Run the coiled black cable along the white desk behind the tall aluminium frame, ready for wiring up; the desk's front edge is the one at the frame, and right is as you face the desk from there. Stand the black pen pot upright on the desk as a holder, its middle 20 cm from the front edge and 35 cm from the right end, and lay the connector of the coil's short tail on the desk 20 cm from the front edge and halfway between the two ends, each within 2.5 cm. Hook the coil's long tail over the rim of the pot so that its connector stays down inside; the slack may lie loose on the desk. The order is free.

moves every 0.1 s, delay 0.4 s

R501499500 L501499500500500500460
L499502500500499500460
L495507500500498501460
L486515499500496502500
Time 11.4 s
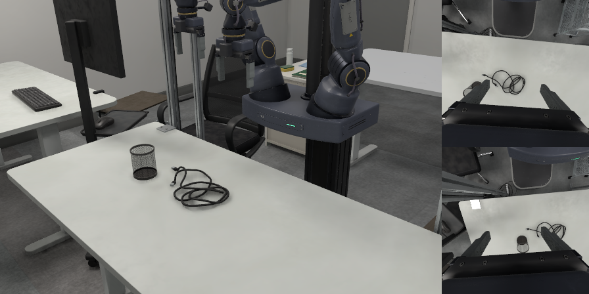C524 R470578627500600500569500428110e508509696 L508587568500600500569500428110e583511578

L478523497500493503500
L470531496500490503460
L466536495500489504460
L464539495499489504460
L464538495499489505469
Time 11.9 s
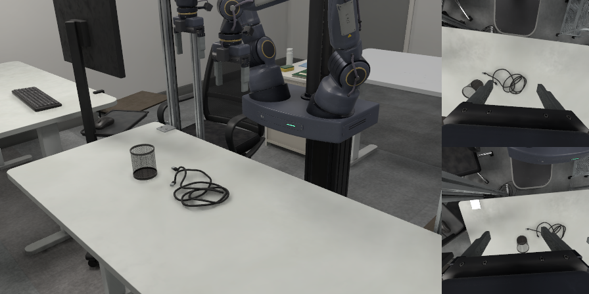C524 R470578627500600500569500428110e507509695 L503592567499600500572501431087e580512578

L464537496500489505500
L464537495500488505500
L463540495500488505500
L465539495499488505500
L466541495499489504500
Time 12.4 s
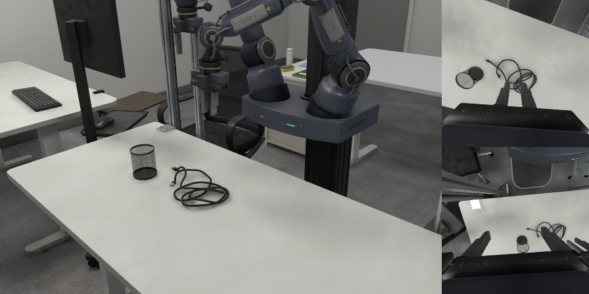C524 R470578627500600500569500428110e508509695 L485611564493600499584506446020e563520576

L468542496500491504500
L472542496500492503500
L477540496500493503500
L483532497500495503500
L489521498500497502500
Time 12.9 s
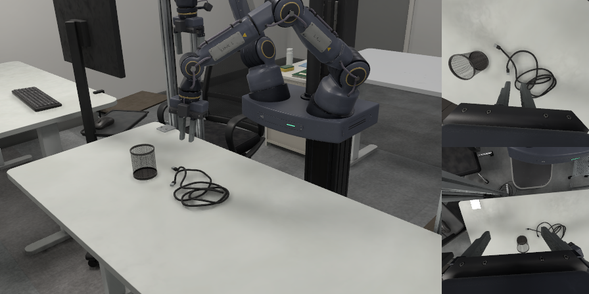C524 R470578627500600500569500428110e508509696 L465634561486599496593512465020e541538577

L494509499
L498503500
L501500500499500501500
L502499500
hold
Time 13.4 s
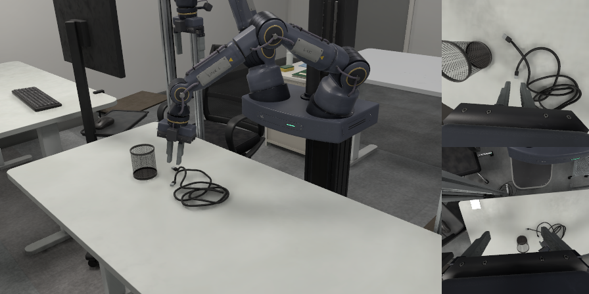C524 R470578627500600500569500428110e508509696 L457648560484599495595514473020e533550577

hold
hold
hold
L502498500
hold
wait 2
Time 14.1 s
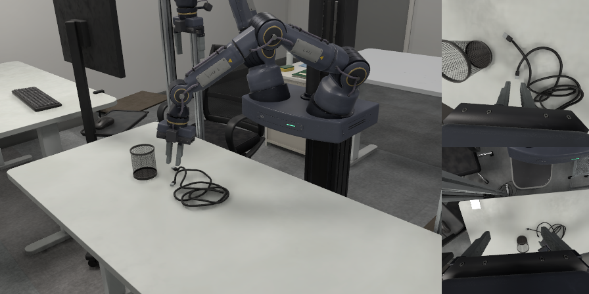C524 R470578627500600500569500428110e508509696 L456649560483598494595515473020e533551577

L501504502501501499500
L502511504501502497500
L502520506501503496500
L501526507501504496500
L500529504501503497500
L499527500
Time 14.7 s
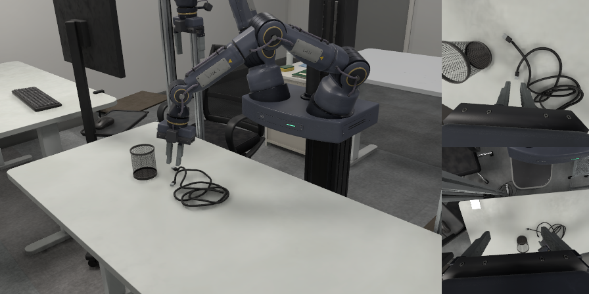C524 R470578627500600500569500428110e508509696 L457650560484599495595514472020e532551577

L499521499
L499514500
L500507500
hold
hold
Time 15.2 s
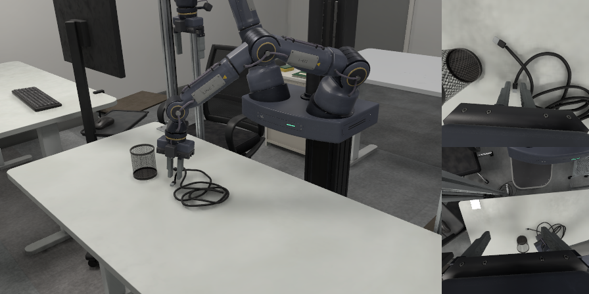C524 R470578627500600500569500428110e508509696 L456663562489599497594509468020e528562577

L501499500500500500479
hold
hold
hold
hold
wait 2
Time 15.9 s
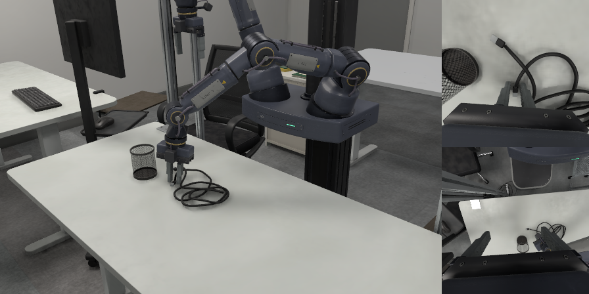C524 R470578627500600500569500428110e508509696 L456666562489599497594509468020e527565577

hold
L501494502500502500500
L500488505500505500500
L497480511500509501500
L495477517500513501500
L495481523500516500500
L495490527500517499500
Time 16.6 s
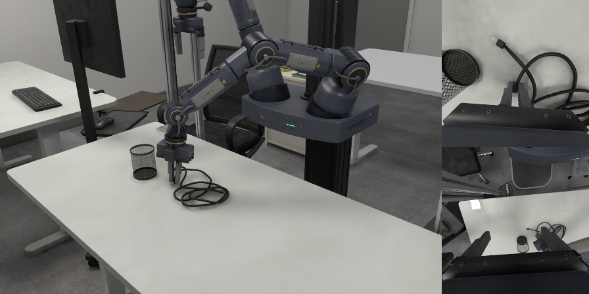C524 R470578627500600500569500428110e508509696 L456665562489599497594509467011e527565577

L494495529500518500500
L494497530500518500500
L495497530500518500500
L496497530500518500500
L498498530500518501500
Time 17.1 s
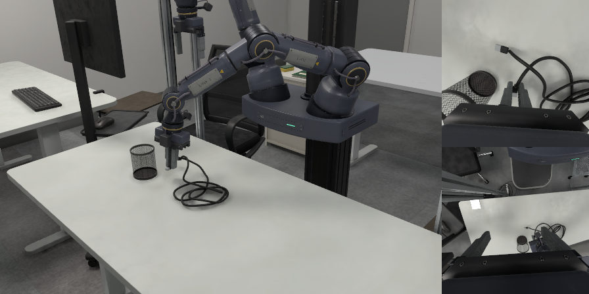C524 R470578627500600500569500428110e508509696 L452657573489599500582509444011e527560580

L499498532500519501500
L502498530500518500500
L506499527501518500500
L512499521501518500500
L518498515500518500500
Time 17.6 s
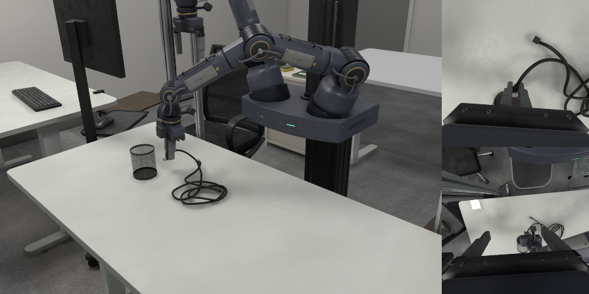C524 R470578627500600500569500428110e508509696 L450656589489599503559509420011e525561585

L525498507500518500500
L530498501500519500500
L534498496500519500500
L535498496500518499500e514485480
L533499496500516499500
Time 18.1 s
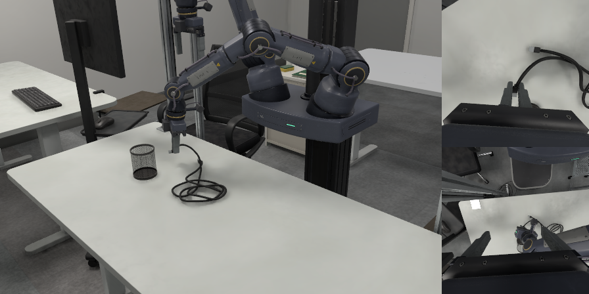C524 R470578627500600500569500428110e508509696 L455656601491599507529509405011e526557588

L530499496500515500500
L522499497500511500500
L514499497500507499500
L507499499
L503499500500501500500
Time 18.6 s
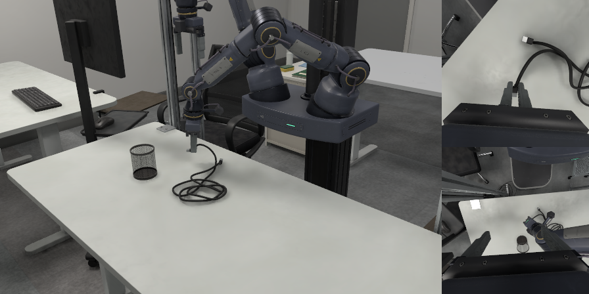C524 R470578627500600500569500428110e508509696 L471656599493599510498509400011e533548579

hold
hold
L503500502501501501500
L507502505501504503500
L512504508502507506500
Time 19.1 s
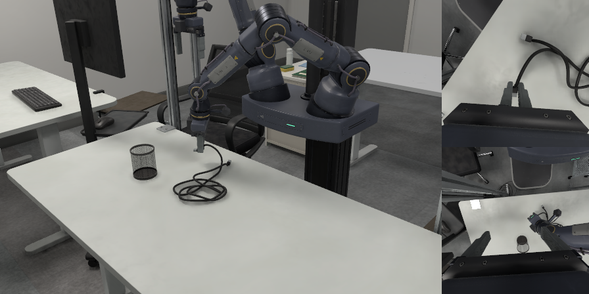C524 R470578627500600500569500428110e508509696 L476656598495599510489509401011e536546576

L517506511502510508500
L521507514503513509500
L524508516504514510500
L524508515504514511500
L525508513504514511500
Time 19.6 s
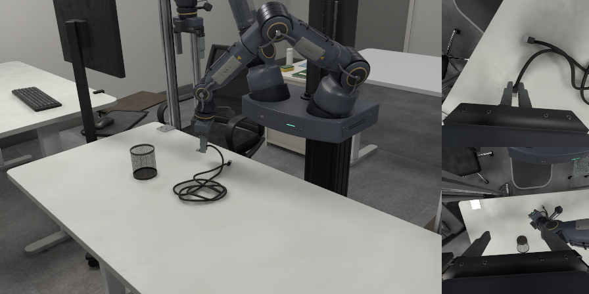C524 R470578627500600500569500428110e508509696 L479657601490599513481510402011e537544575

L528506511504515510500
L531505507504515509500
L540505498503516507500
L548504490503516504500
L551502481503517503500
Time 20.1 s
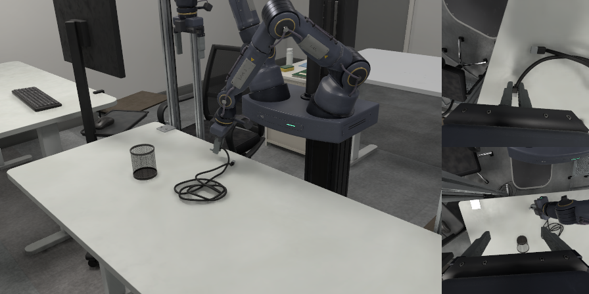C524 R470578627500600500569500428110e508509695 L491662608476594523455510411011e542541571

L547500475503516502500
L542500468501512501500
L539499463499508500500
L534499458498506499500
L530499454497506498500
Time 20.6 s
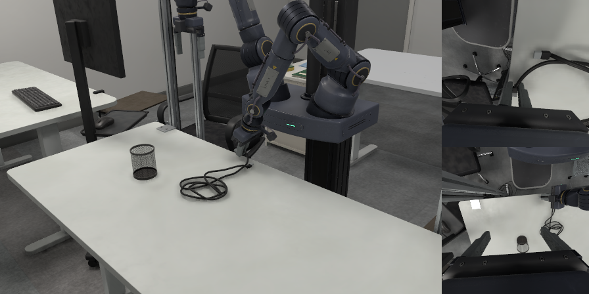C524 R470578627500600500569500428110e508509695 L513663604475590535430509429011e552542556

L525498451497505497500
L521497449497504497500
L515496448495503495500
L509496446492501494500
L503494445490500493500
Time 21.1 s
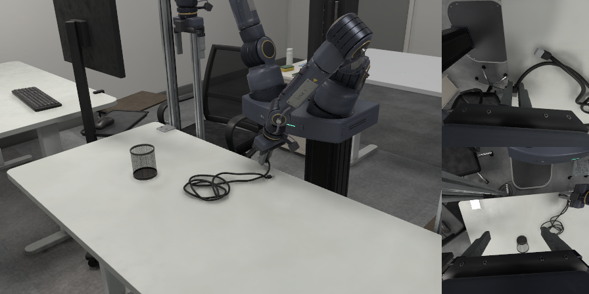C524 R470578627500600500569500428110e508509696 L531663583481591536421508439011e581549535

L498494446491500493500
L491493446491500493500e493501500
L486494449491499494500e487505499
L480495455491499494500
L477496463493499495500
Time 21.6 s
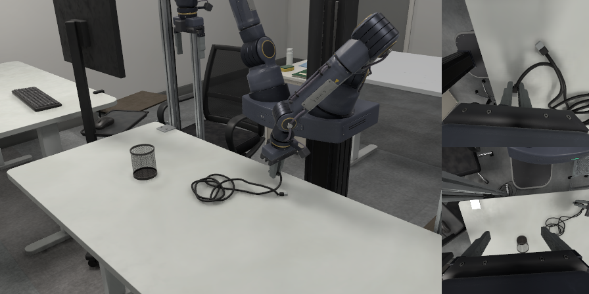C524 R470578627500600500569500428110e508509695 L537661555492596526420509441011e596549532

L480497475495499497500
L487498484497499498500
L495499493
L499499499499500500500
hold
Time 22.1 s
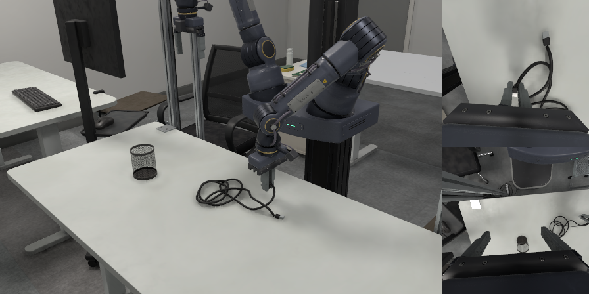C524 R470578627500600500569500428110e508509695 L528658532502599514422510439011e589551532

hold
hold
hold
L500500501
hold
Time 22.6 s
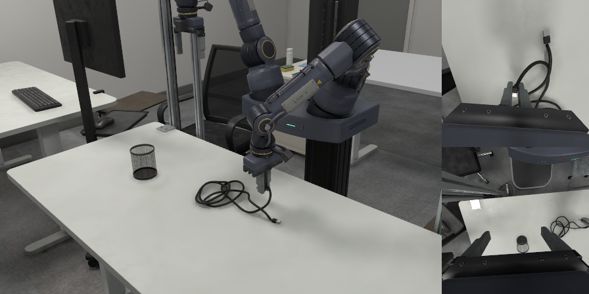C524 R470578627500600500569500427110e508509696 L526658529503599511422509438011e586552532

L500500501
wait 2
R501500501
R501502500500500499500
R502504498500499498500
R503508495500499496500
R504511492499499494500e493501488
R504514490499499493500e492500484
R505516488500498492500e491500480
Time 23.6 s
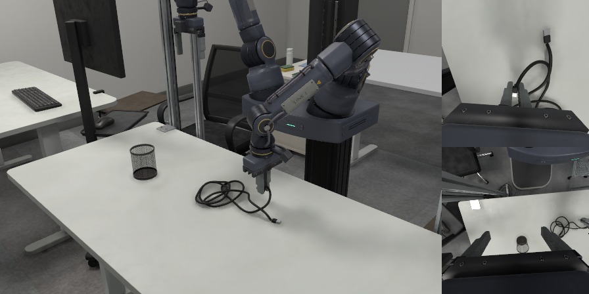C524 R471579627502600500569499428110e507509695 L526658529503599511422509438011e586553532

R506519487501499492500e491501476
R507521484501499492500e492501472
R507521484501499493500e495501469
R506521484501500494500e498500466
R505520484501500495500e502501464
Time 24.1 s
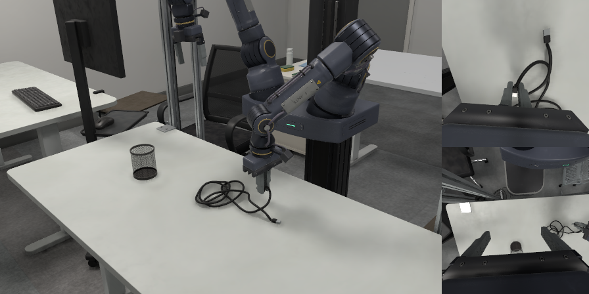C524 R472586622513599500570491429110e504509689 L526658529503599511422509438011e586553532

R504518483501500497500e507501463
R502517483501501500500e512502461
R500514484501501502500e516501463
R498510486500501504500e520502465
R496506486500501506500e524502466
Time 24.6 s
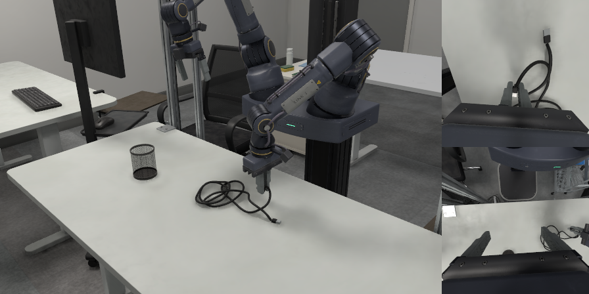C524 R475598612525597503569485429110e503510669 L526658529503599511422509438011e586553532

R495502486499501507500e526503469
R494498487499500508500e527503473
R493495488498500509500e527504477
R494492489498500509500e526504481
R495491490498500508500e523504485
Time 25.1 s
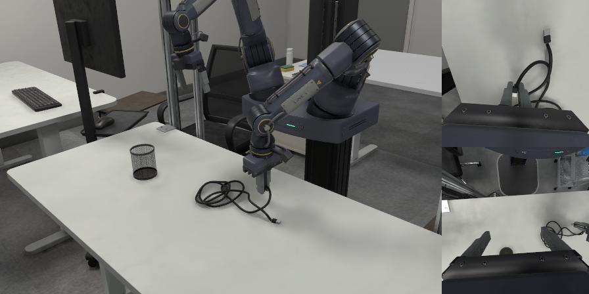C524 R474603604518598504569490428110e512511654 L526658529503599511422509438011e586553532

R495491491498499507500e520504488
R496492494498499506500e515503491
R498494497499500504500e510502494
R499497499499500502500e505501496
Re501501498
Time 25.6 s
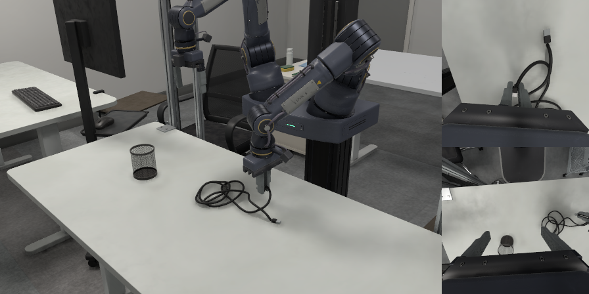C524 R471600598504600500570498428110e525512644 L526658529503599511422509438011e586553532

hold
hold
hold
hold
R501499502
hold
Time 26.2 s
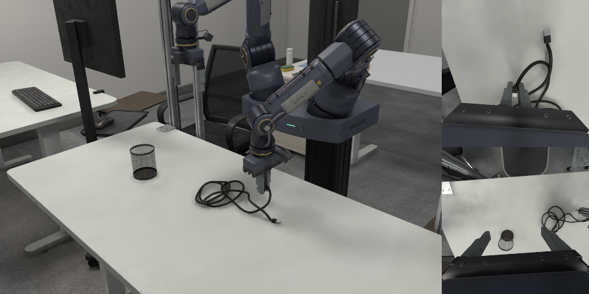C524 R470598596499600498570500429110e530513641 L526658529503599511422509438011e586553532

R501499502
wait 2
R496503500 L504499501500502501500
R491508498 L508499502500505501500
R482516494500500501500 L514500503500509502500
R474523491 L519500503500513504500
R468529488499499501500 L524499503500516505500
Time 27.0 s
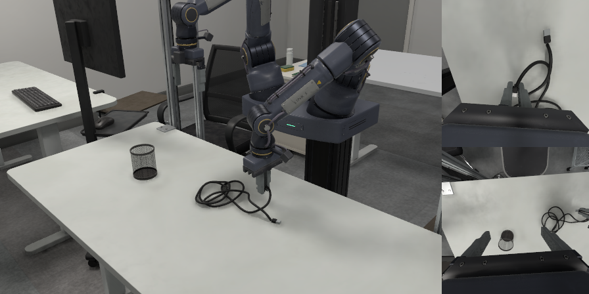C524 R470598596499600499570500429110e530513642 L526658529503599511422509438011e586553532

R463533487 L528499504500518505500
R462534487499499501500 L528499504500519504500
R462534486499499501500e468531475 L528500504500518504500
R463533486e468533477 L527500504500518505500
R463533487499499501500e467535481 L528500504500518505500
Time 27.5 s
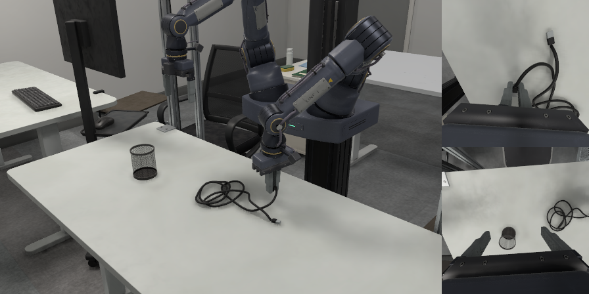C524 R460607592498600499571500429110e522519633 L533658530500599511412505453011e594550532

R465531488 L528499504500519505500
R469528489498499501500 L527499504500518504500
R479519492 L525499504501517504500
R487511496 L523500503501515504500
R494504498 L518500503500511503500
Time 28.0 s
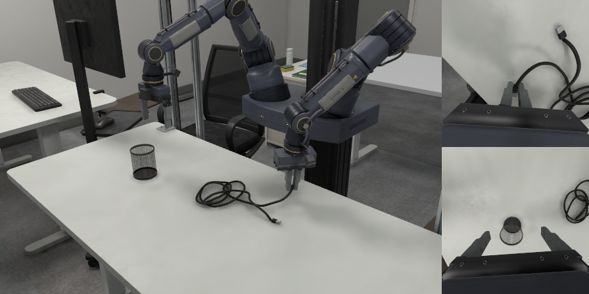C524 R440625584497600498572501431110e505535621 L548659532495599512401497485011e608548533

L511499503500507502500
hold
hold
hold
hold
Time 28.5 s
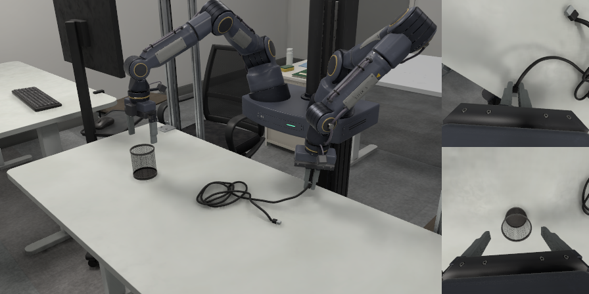C524 R430635580497600497573500431110e495545618 L560659533491599514401490514011e621547535

R500505500
R499512500
R499523499
R498530498
R498536497
R498534498
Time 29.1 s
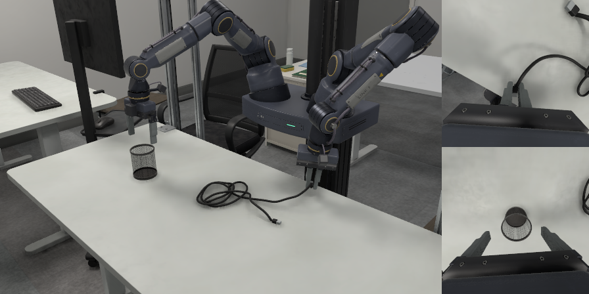C524 R430635580496600496573500431110e495545617 L561659533491599515402489516011e622547536

R499527499e496520492 L501499501
R499517499e498514494 Le502503499
R500508500
hold
hold
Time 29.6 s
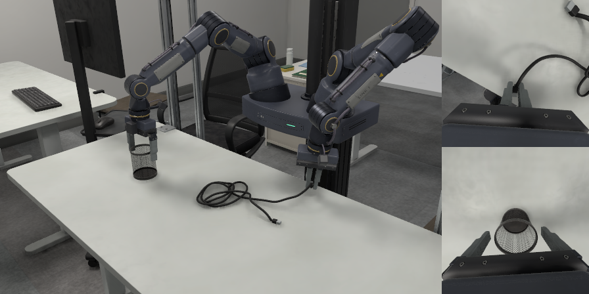C524 R429651578497600497573500431110e491555614 L561659533491599515402489516011e622547536

R500499501500500500460
R500499501500500500460
R500499501500500500460
hold
R500499501500500500469
hold
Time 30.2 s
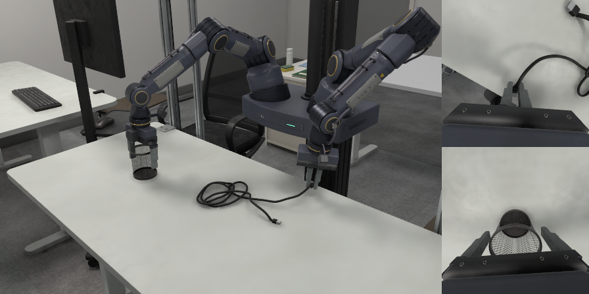C524 R429656578497600496573500431110e491558613 L561659533491599515402489516011e623547535

hold
hold
R500498501
R500493501
R500486501
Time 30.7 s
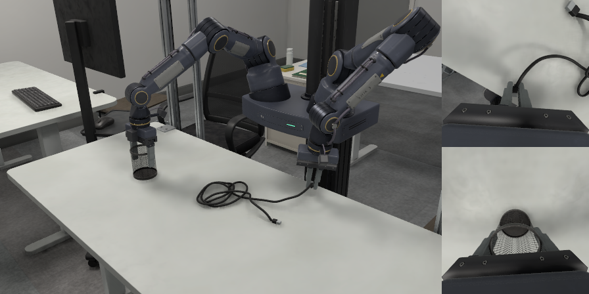C524 R429656578497600497573500431079e491558613 L561659533491599515402489516011e623547535

R500482501
R501482502
R501489502
R500496501
hold
R500499501
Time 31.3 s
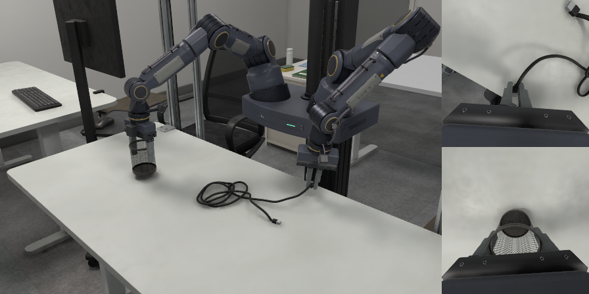C524 R429650578496600497573500431079e491556614 L561659533491599515402489516011e623547535

R501499502
R503499507
R506499513
R512499525
R517499536
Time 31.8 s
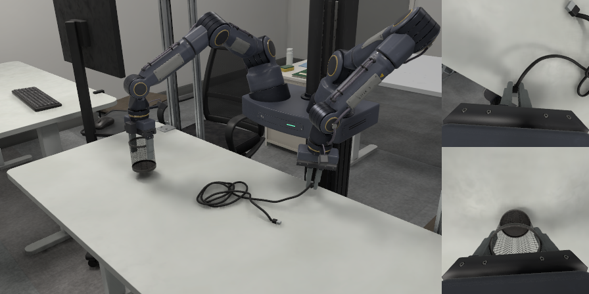C524 R429649578497600497573500431079e492554614 L561659533491599515402489516011e623547535

R520499543
R521500545e509475513
R521501545
R519502541
R515506531
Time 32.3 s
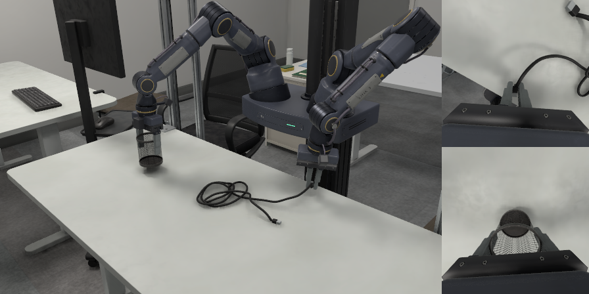C524 R434649589496600496573500431079e494546617 L561659533491599515402489516011e623547535

R510511521
R505513511
R502513505500500500527
R500508502
hold
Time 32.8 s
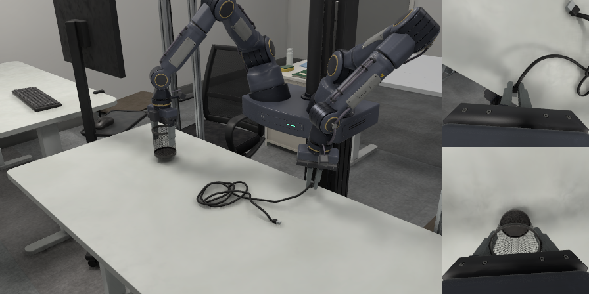C524 R443651609496600496573500431079e497535625 L561659533491599515402489516011e623547535

hold
hold
hold
hold
hold
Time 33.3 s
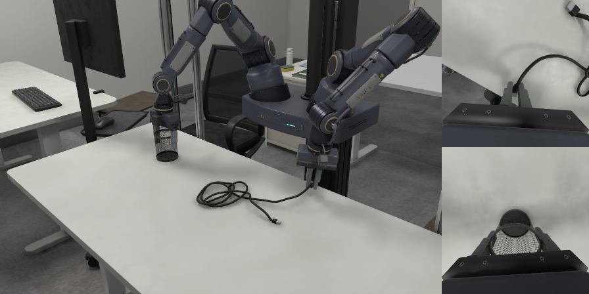C524 R444655611496600497573500431090e494536625 L561659533491599515402489516011e623547535

R501493501
R501485501
R501470502
R502459502500500500460e520480509
R506457498500503499460e523480507
R510463493500507498460e522485504
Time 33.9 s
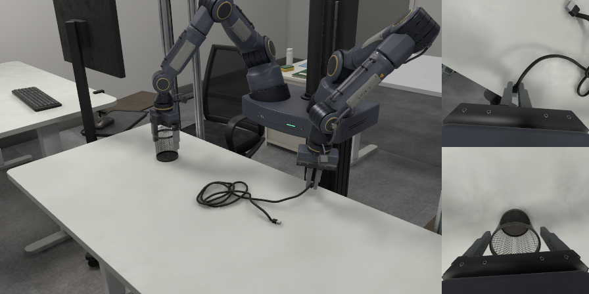C524 R444654611496600496573500431106e495536625 L561659533491599515402489516011e623547535

R514478486499512496500e517494497
R518491481498516495460
R520499477498518494460
R520500476498518494460
R520500477499518494471
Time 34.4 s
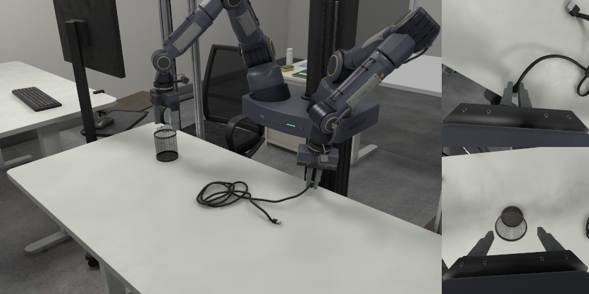C524 R448634608499600496566498425080e506526629 L561659533491599515402489516011e623547535

R520500477499518495500
R522502476498519495500
R522503474498519494500
R523505474498519494500e511509487
R522505474498518494500e512509488
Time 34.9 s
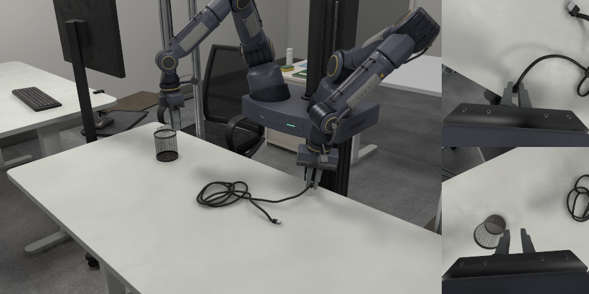C524 R457634597506600493540491409022e511528625 L561659533491599515402489516011e623547535

R522505474498518495500e511509489
R522505473498518494500e511508490
R523505473497518494500 L500499501
R522505474498518494500
R522505473498519495500
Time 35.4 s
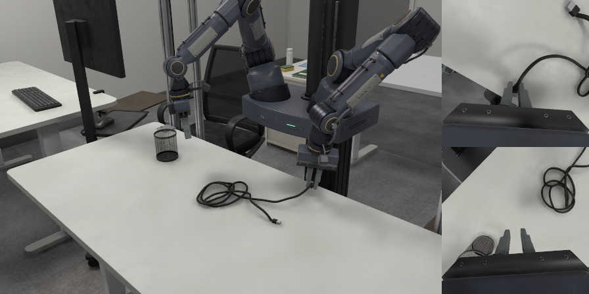C524 R469637583513598487506486401022e517532619 L561659533491599515402489516011e623547535

R522505473498519495500
R522505473498518495500
R521505474498518494500e513510491
R522505473497519494500e515510491
R522505473498519494500
